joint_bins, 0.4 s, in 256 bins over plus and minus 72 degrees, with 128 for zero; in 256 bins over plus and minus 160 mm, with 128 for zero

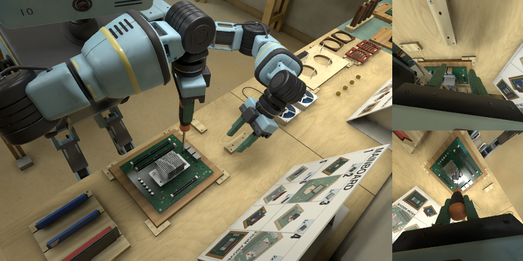R joints 148 0 -82 76 -65 102 19, 442 71 260, 1 1 -100, -89 46 -1, 29. L joints 118 54 -79 95 119 -87 -69, 501 226 93, -19 -50 -85, 94 -35 0, 53. Torso joints 359. Base. Camera 779 -249 721, -45 49 -75, 66 74 8

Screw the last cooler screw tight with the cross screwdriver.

125 133 132 135 126 130 103 0 128 128 128 128 128 128 128 122 128 128 128 128
